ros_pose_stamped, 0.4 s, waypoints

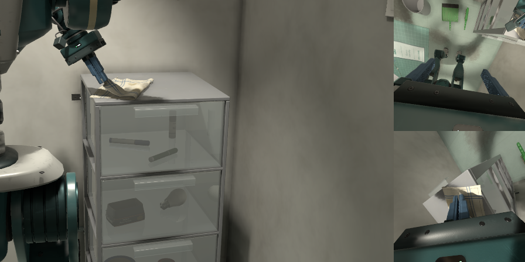R 507 -301 269, -22 -49 -85, 34 77 -53, 2. L 347 -65 467, 0 0 -100, 0 -100 0, 110. Camera -919 -105 564, 91 -30 -29, -31 -95 4
right_pose: {position: {x: 0.5071, y: -0.3011, z: 0.2688}, orientation: {x: -0.199, y: -0.940, z: 0.271, w: 0.060}}
right_gripper: {position: 0.0018}
left_pose: {position: {x: 0.3467, y: -0.0650, z: 0.4670}, orientation: {x: 1.000, y: 0.001, z: 0.000, w: 0.000}}
left_gripper: {position: 0.1100}

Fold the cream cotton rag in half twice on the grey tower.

right_pose: {position: {x: 0.5069, y: -0.2890, z: 0.2593}, orientation: {x: -0.191, y: -0.902, z: 0.378, w: 0.083}}
right_gripper: {position: 0.0005}
